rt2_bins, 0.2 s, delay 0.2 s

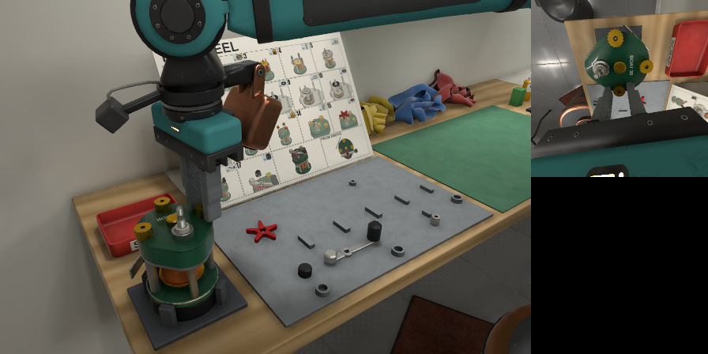R 778 290 136, 0 0 -100, 86 -52 0, 26. Camera 579 667 409, 26 -83 -49, -96 -29 -2

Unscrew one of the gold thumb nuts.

0 128 128 128 128 128 128 222
